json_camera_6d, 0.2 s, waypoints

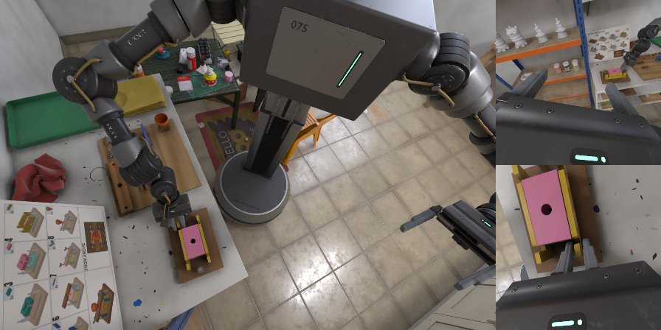R -239 209 770, 2 76 65, -93 25 -27, 18. L 359 171 434, -90 43 -3, -33 -64 69, 110. Camera 862, 14 -43 -89
{"right": {"position": [-0.239, 0.209, 0.770], "rotation": [0.366, 0.597, -0.714, -0.931, 0.249, -0.269], "gripper": 0.018}, "left": {"position": [0.359, 0.171, 0.434], "rotation": [-0.276, -0.638, -0.719, -0.327, -0.641, 0.694], "gripper": 0.110}}

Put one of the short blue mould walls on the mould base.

{"right": {"position": [-0.235, 0.189, 0.735], "rotation": [0.377, 0.595, -0.710, -0.926, 0.260, -0.273], "gripper": 0.023}, "left": {"position": [0.359, 0.171, 0.434], "rotation": [-0.275, -0.638, -0.719, -0.327, -0.641, 0.694], "gripper": 0.110}}
